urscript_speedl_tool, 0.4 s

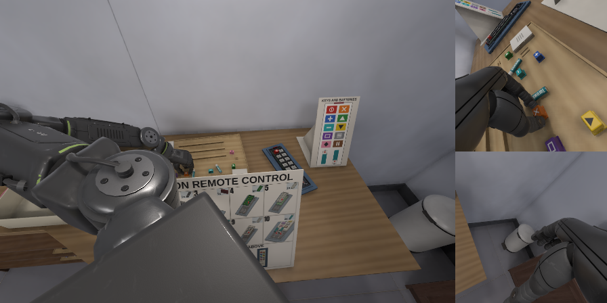R 459 219 69, 0 100 0, 80 0 60, 81, tips 13 -10 103, 18 89 104, 3 89 105, -11 90 102, -24 88 86. L -159 576 388, 0 100 0, -99 0 -14, 4, tips 13 -27 105, 14 -50 106, 5 -37 61, -8 -34 54, -18 -33 49. Base. Head 53 49. Camera 599, 0 76 65, 100 0 0

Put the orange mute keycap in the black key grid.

speedl(in_tool([0.000, 0.000, 0.000, 0.00, 0.00, 0.00]), a=5) # right
rq_move(0) # right
set_thumb([0.000, 0.000, 0.000]) # right
set_index([0.000, 0.000, 0.000]) # right
set_middle([0.000, 0.000, 0.000]) # right
set_ring([0.000, 0.000, 0.000]) # right
set_little([0.000, 0.000, 0.000]) # right
speedl(in_tool([0.000, -0.005, -0.046, 0.00, 0.00, 0.00]), a=5) # left
rq_move(255) # left
set_thumb([0.000, -0.004, 0.001]) # left
set_index([0.001, 0.003, -0.002]) # left
set_middle([0.000, 0.000, -0.004]) # left
set_ring([0.000, 0.000, -0.003]) # left
set_little([-0.001, 0.000, -0.004]) # left
set_base([0.000, 0.000, 0.000])
set_head([0.00, 0.00])
